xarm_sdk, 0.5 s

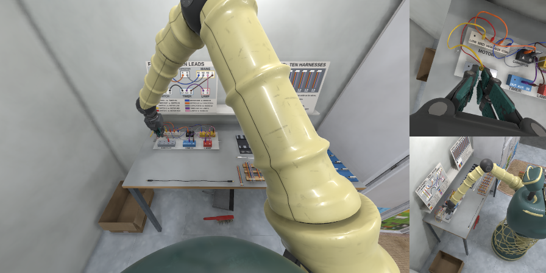R 826 26 129, 31 -10 -95, -31 -95 0, 8. Base. Head -18 40. Camera 131 -27 639, 73 -24 -64, -31 -95 0
arm.set_servo_cartesian([825.8, 26.4, 129.2, 179.8, -18.8, -18.2])
arm.set_gripper_position(63)
base.move(0.0, 0.0, 0.0)
head.move(-18.1, 40.0)

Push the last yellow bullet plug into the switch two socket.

arm.set_servo_cartesian([825.3, 26.8, 123.7, 179.8, -18.8, -18.2])
arm.set_gripper_position(1)
base.move(0.0, 0.1, 0.0)
